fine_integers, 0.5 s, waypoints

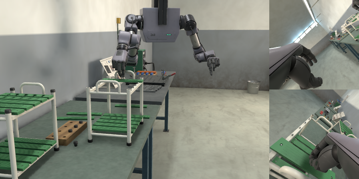R 639 -341 304, -5 1 -100, 94 -34 -5, 0, tips 15 41 123, 21 52 126, 5 50 125, -12 42 58, -28 39 53. L 393 284 272, 62 -11 -78, -74 24 -63, 43, tips 15 -18 124, 23 -76 126, 5 -75 126, -11 -40 66, -27 -38 60. Base. Camera 2190 -466 556, -97 12 -21, 12 99 0
63870,-34114,30365,-25366,-17838,566,0,1467,4061,12273,2080,5182,12595,500,4975,12529,-1164,4193,5828,-2752,3931,5315,39286,28380,27208,-15596,20765,-6785,4281,1477,-1783,12421,2309,-7588,12556,500,-7539,12565,-1128,-3972,6582,-2703,-3755,5955,0,0,0

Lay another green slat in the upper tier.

62982,-40029,32436,-24999,-18474,383,4279,1458,1500,12384,2296,7708,12666,500,7756,12610,-1150,3995,6529,-2733,3755,5877,39293,28378,27208,-15595,20764,-6787,4262,1484,-1761,12422,2343,-7590,12555,500,-7545,12561,-1157,-4037,6524,-2721,-3764,5898,17,10,0
